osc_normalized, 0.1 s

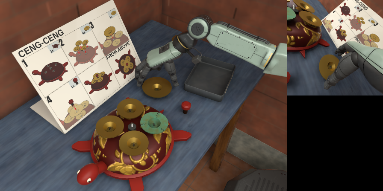R 654 96 42, 2 1 -100, 87 48 2, 115, tips 19 -12 148, 31 125 149, 8 126 150, -14 49 80. Camera 298 768 741, 37 -60 -71, -85 -53 0

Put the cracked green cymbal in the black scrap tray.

[-0.020, 0.039, 0.104, 0.000, -0.005, -0.141, -0.99, 0.000, 0.000, 0.000, 0.000, -0.012, 0.000, 0.000, 0.000, 0.000, 0.000, 0.000, 0.000]
